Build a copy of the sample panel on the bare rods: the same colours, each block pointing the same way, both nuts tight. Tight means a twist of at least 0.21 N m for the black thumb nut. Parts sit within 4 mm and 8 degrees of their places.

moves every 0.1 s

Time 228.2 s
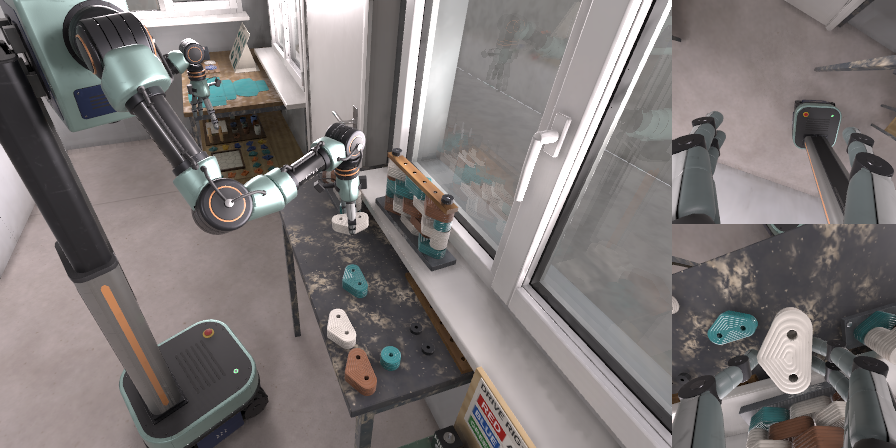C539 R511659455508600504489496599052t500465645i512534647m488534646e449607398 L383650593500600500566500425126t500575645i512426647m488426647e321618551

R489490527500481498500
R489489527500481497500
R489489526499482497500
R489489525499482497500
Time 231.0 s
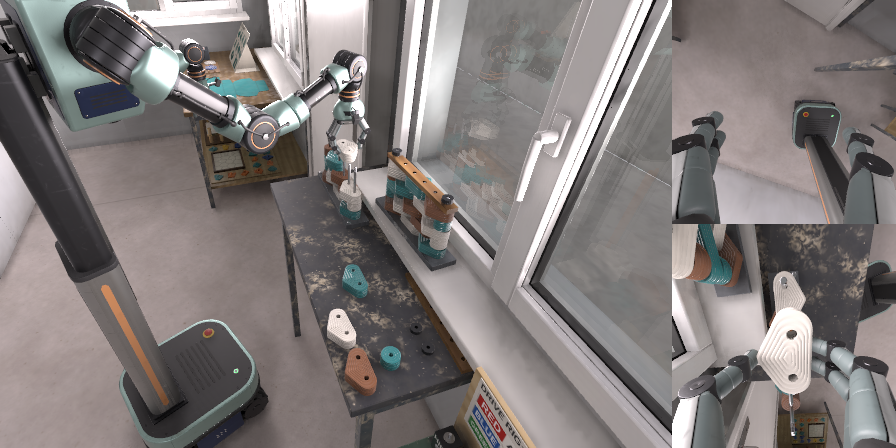C539 R512639518500600501405500469052t500465645i512534647m488534646e453601467 L383650594500600500566500425126t500575645i512426647m488426647e320618551

R502505501
hold
R499499499500500500500
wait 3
R499499498
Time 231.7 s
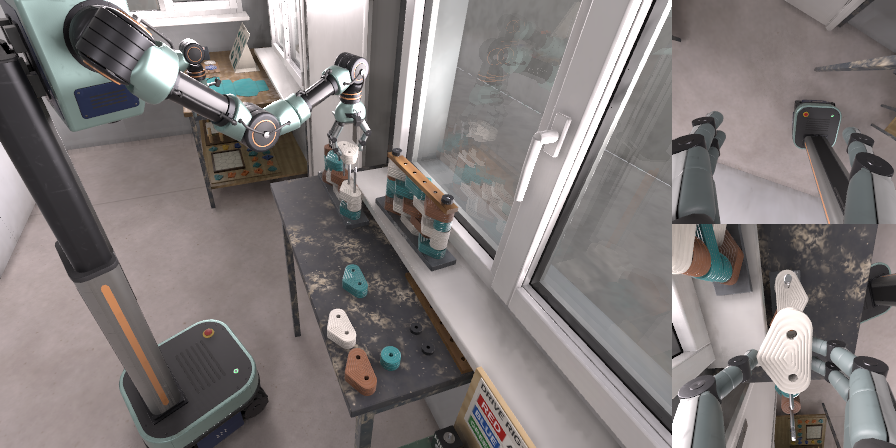C539 R512640519500600500405500468052t500465645i512534647m488534646e453600467 L383650594500600500566500425126t500575645i512426647m488426647e320618551

R500500498
R500502498
R500504498
R499505498
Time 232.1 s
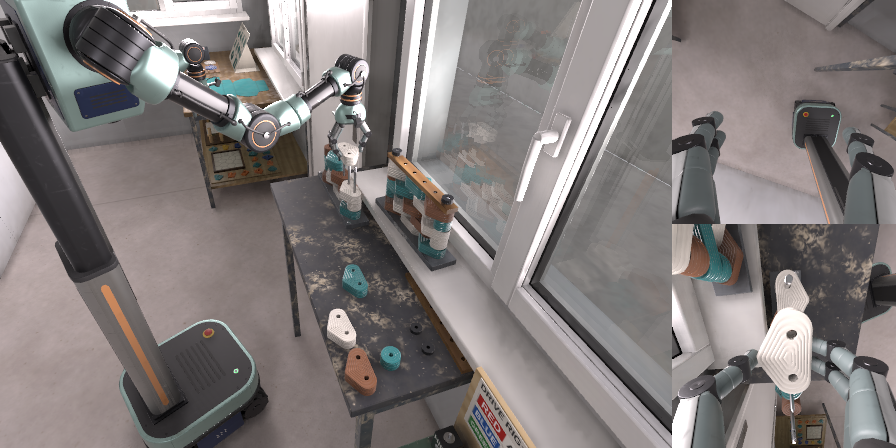C539 R512642518500600500405500468052t500465645i512534647m488534646e453600467 L383650594500600500566500425126t500575645i512426647m488426647e320618551

R499505498
R499505499
R499505499
R499504499
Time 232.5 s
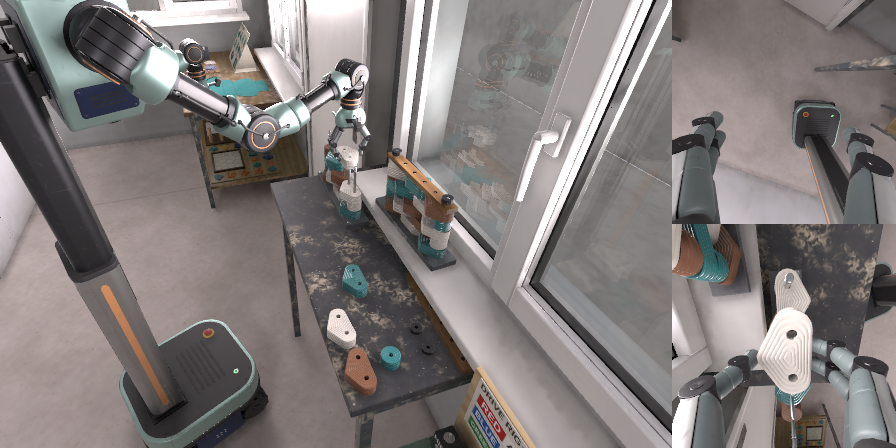C539 R512644518500600500405500469052t500465645i512534647m488534646e453600467 L383650594500600500566500425126t500575645i512426647m488426647e320618551

R499503499
hold
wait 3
R499498498
R500498497
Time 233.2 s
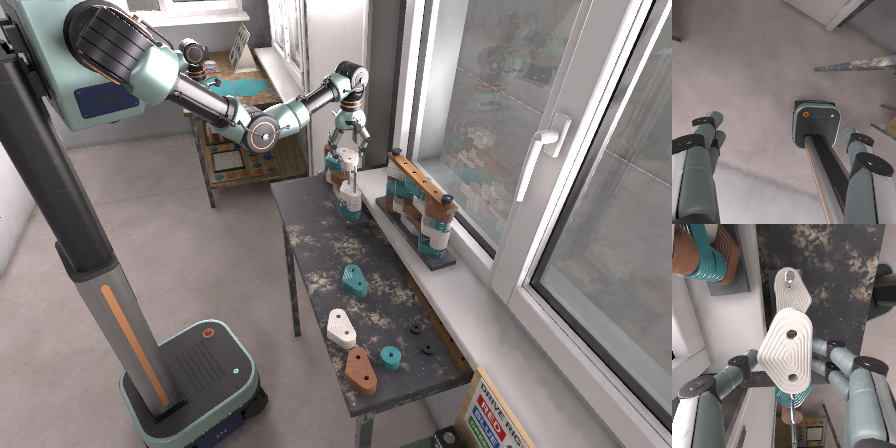C539 R512646518500600500405500468052t500465645i512534647m488534646e453601467 L383650594500600500566500425126t500575645i512426647m488426647e320618551

hold
hold
hold
R499503499
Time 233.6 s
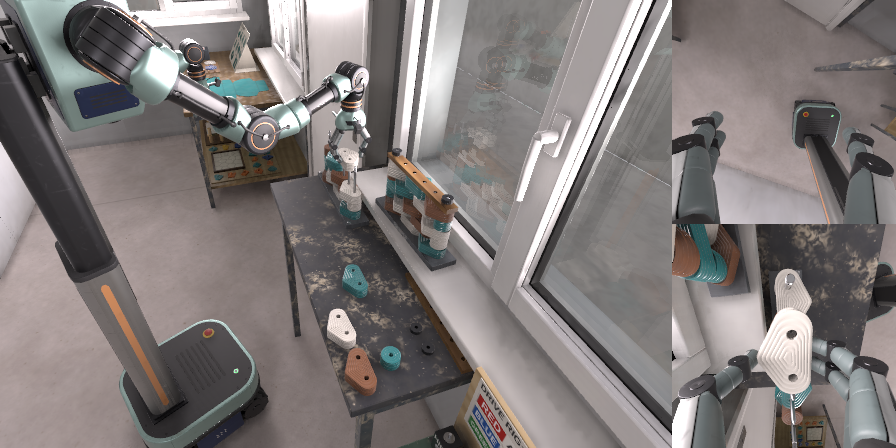C539 R513646518500600500405500468052t500465645i512534647m488534646e453601466 L383650594500600500566500425126t500575645i512426647m488426647e320618551

R499508499
R498514498
R499518499
R499520499
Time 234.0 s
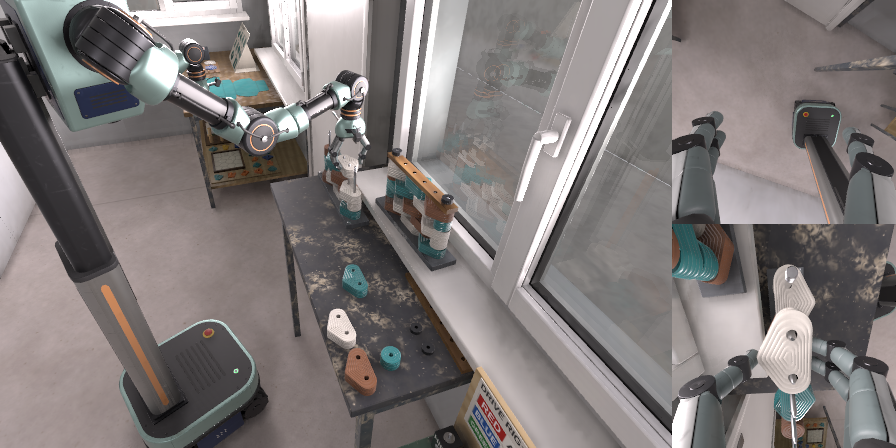C539 R512653518500600500405500469052t500465645i512534647m488534646e452602466 L383650594500600500566500425126t500575645i512426647m488426647e320618551

R500519499
R499514499
R499510499
hold
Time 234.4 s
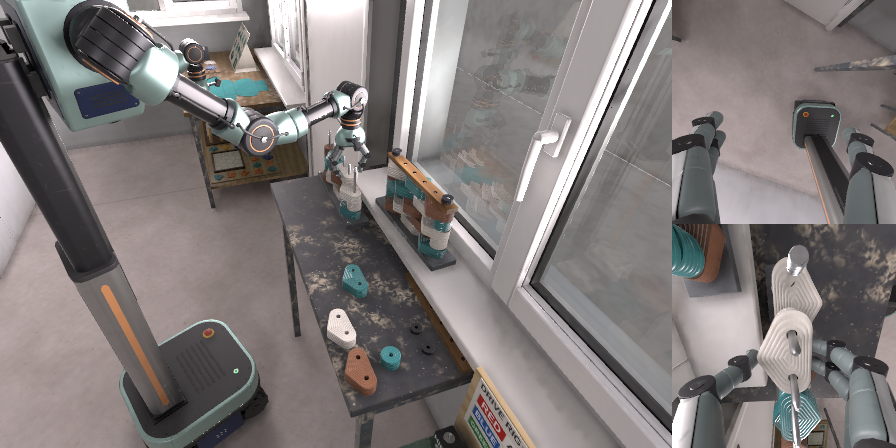C539 R512659518500600500405500469052t500465645i512534647m488534646e452602466 L383650594500600500566500425126t500575645i512426647m488426647e320618551

R499500498
hold
hold
R499499499t500517496i500486498m500486498
Rt500506499i500495499m500495499
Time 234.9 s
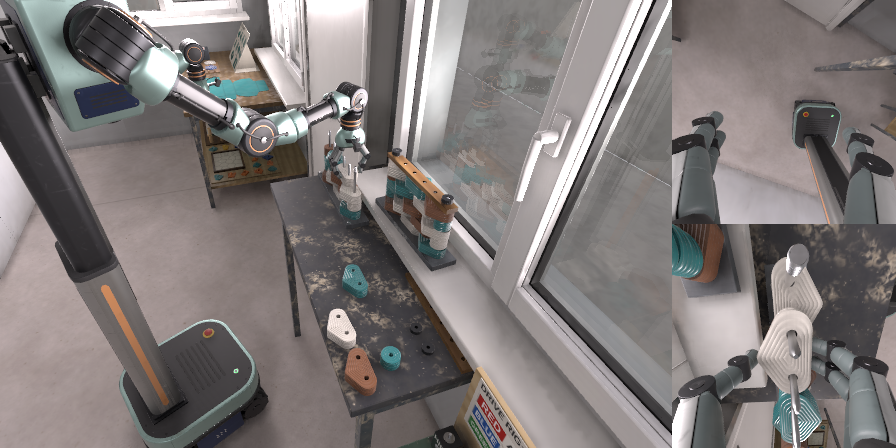C539 R512659518500600500405500469052t500465645i512534647m488534646e452602466 L383650594500600500566500425126t500575645i512426647m488426647e320618551

Rt500499500i500501500m500501500
Rt500498500i500502500m500502500
Rt500497500i500503500m500503500
Rt500497500i500504500m500504500
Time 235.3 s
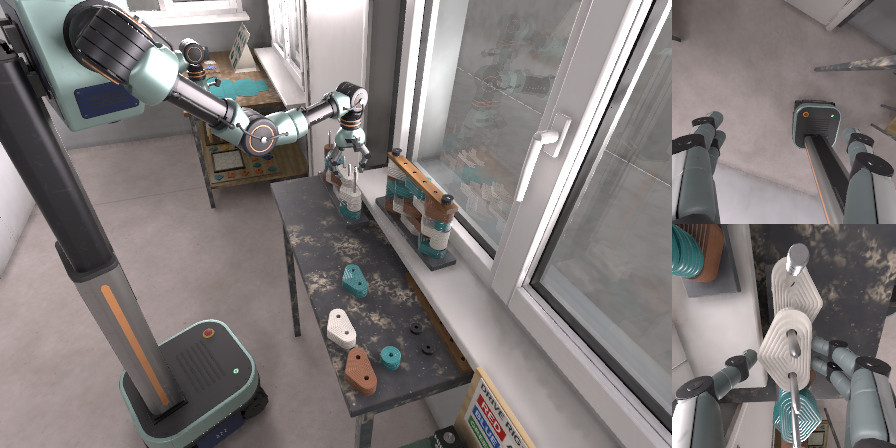C539 R512659518500600500405500469058t500462645i512537647m488537646e452602466 L383650594500600500566500425126t500575645i512426647m488426647e320618551

Rt500497500m500503500
hold
hold
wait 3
R499493499t500505500i500495500m500495500
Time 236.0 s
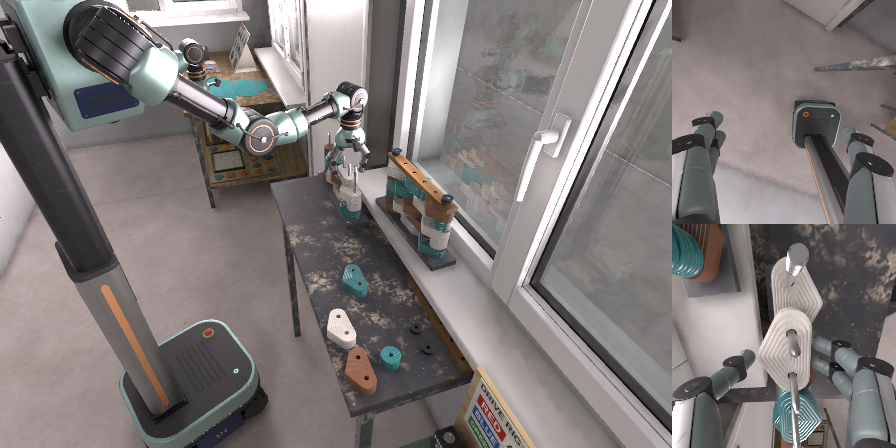C539 R512659518500600500405500469063t500459645i512540647m488539646e452602466 L383650594500600500566500425126t500575645i512426647m488426647e320618551

R499487498
R499479498t500505500i500495500m500495500
R499473498500501500500i500498500m500498500
R498466497500504500500t500509498i500493499m500493499
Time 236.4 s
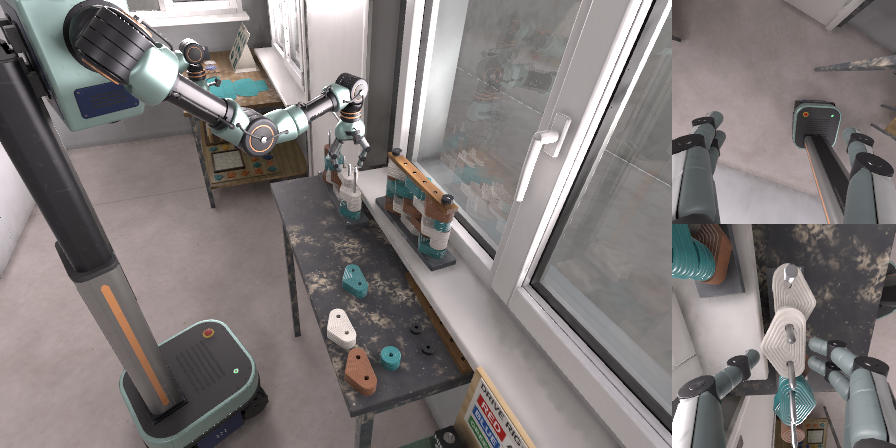C539 R512653518500600500405500469053t500464645i512535647m488535646e452602466 L383650594500600500566500425126t500575645i512426647m488426647e320618551

R496462496500507499500t500503500i500497500m500498500
R491470492501512499500t500499500i500499500
R487481489502516498500m500502501
R484492485503518498500
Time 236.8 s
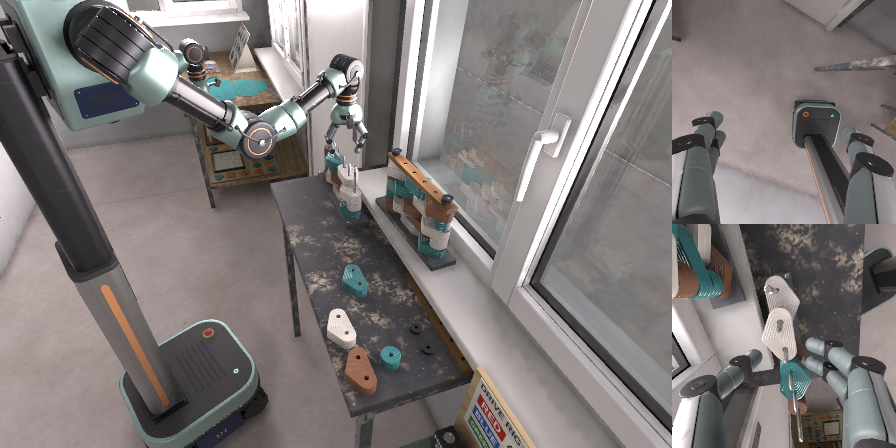C539 R510640516501600501402502482047t500467645i512532646m488532646e450604464 L383650594500600500566500425126t500575645i512426647m488426647e320618551

R484497483503518498500i500501500
R485500481503519498500
R486502480503519499500
R488503479503518499500
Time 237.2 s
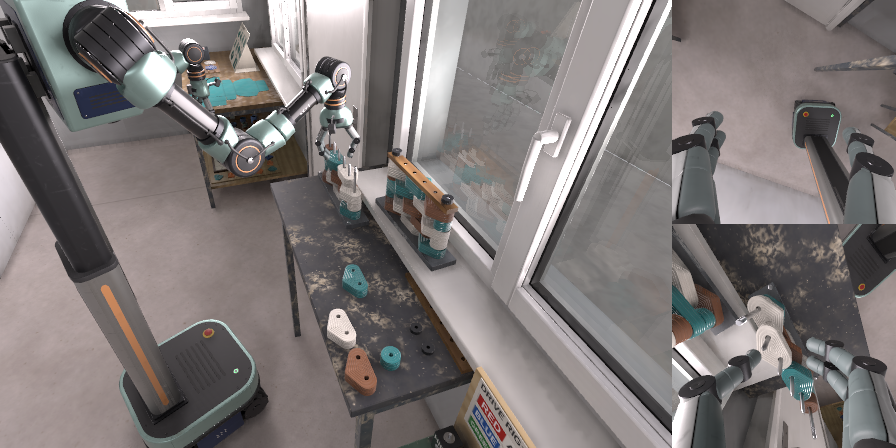C539 R504639509506600505401506509050t500466645i512533646m488533647e444612456 L382650593500600500566500425126t500575645i512426647m488426647e320618551

R490504478502518499500
R493505475502518500500
R495506473502518500500
R498507471502518500500
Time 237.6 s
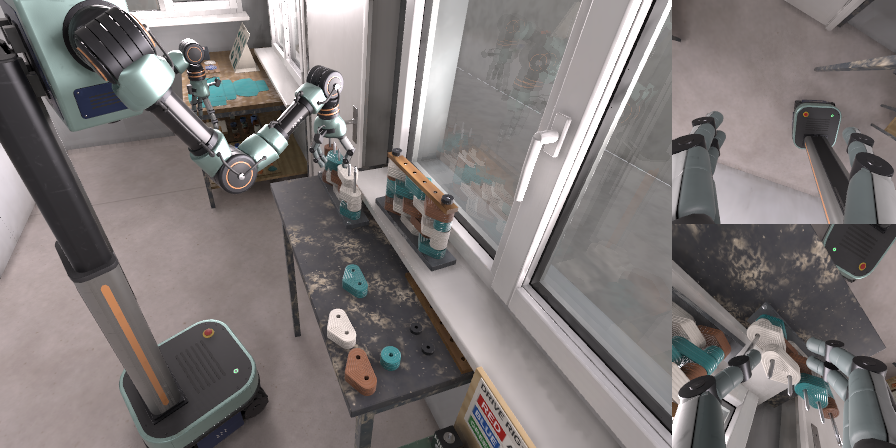C539 R501641500509599507406506535050t500466645i512533646m488533647e441617446 L382650594500600500566500425126t500575645i512426647m488426647e320618551

R499508471502518500500
R502509469502518501500
R504509467501518501500
R506509464501519501500
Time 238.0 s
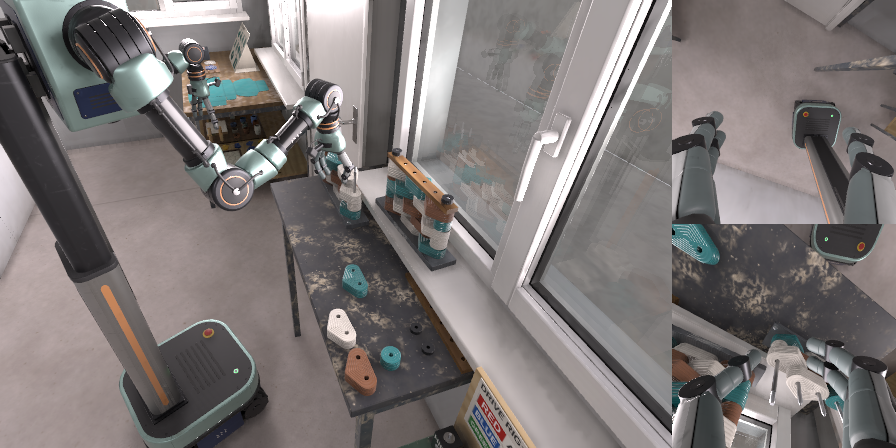C539 R501645485510599506421504561050t500466645i512533646m488533647e442618431 L382650593500600500566500425126t500575645i512426647m488426647e320618551

R506509464502519501500
R508509463501518501500
R509510463501518501500
R510510464501518501500
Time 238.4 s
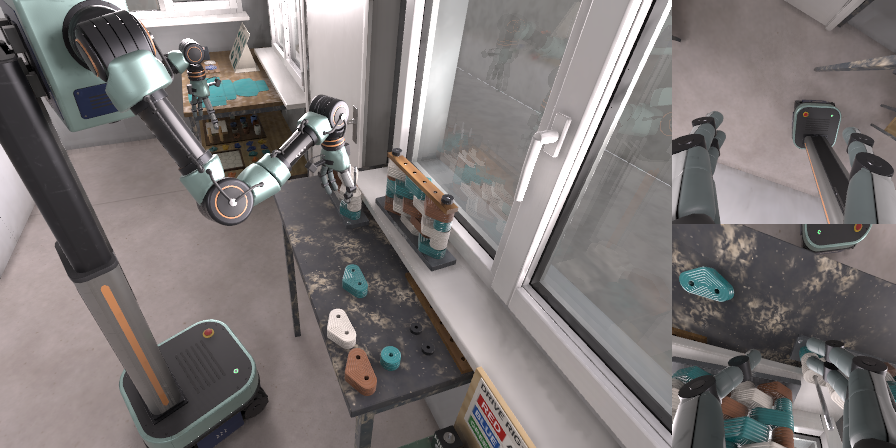C539 R505650470511599505441502580050t500466645i512533646m488533647e446615412 L383650593500600500566500425126t500575645i512426647m488426647e320618551

R509510463501518502500
R509510462501519501500
R510509461502519501500
R510509460502518501500
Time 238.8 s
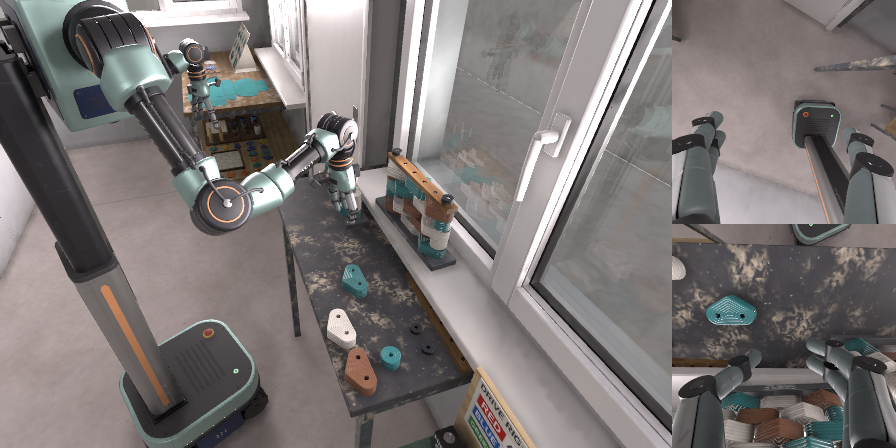C539 R510654454510599504465499594050t500466645i512533646m488533647e449605394 L383650593500600500566500425126t500575645i512426647m488426647e320618551

R511509458501518501500
R510508459501518501500
R509507459502518501500
R510507459502518500500
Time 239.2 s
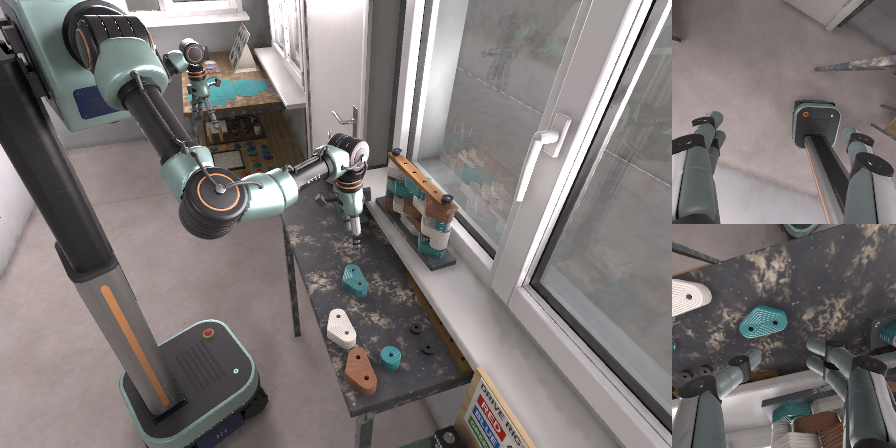C539 R515659437509600504491497600050t500466645i512533646m488533647e452591379 L383650593500600500566500425126t500575645i512426647m488426647e321618551

R510508460502518500500
R510509459502518501500
R510508459502518501500
R510508458502519500500
